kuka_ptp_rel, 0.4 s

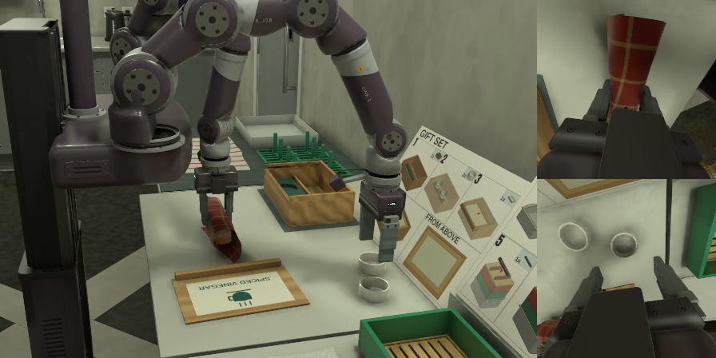R joints 9 47 25 80 0 28 -9, 489 -259 971, 0 0 -100, 0 -100 0, 85. L joints -44 33 48 113 -1 -15 -45, 217 36 921, 0 -1 -100, -100 0 0, 46. Torso joints 871. Base. Camera 29 -1201 1486, 23 91 -35, 97 -24 2

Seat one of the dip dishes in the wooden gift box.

R: PTP_REL {A1 -0.15, A2 8.47, A3 0.31, A4 -6.07, A5 -0.28, A6 -2.70, A7 0.16}
L: PTP_REL {A1 18.67, A2 -10.25, A3 -5.73, A4 3.38, A5 -5.71, A6 12.58, A7 -12.96}
L: GRIP(35.9)
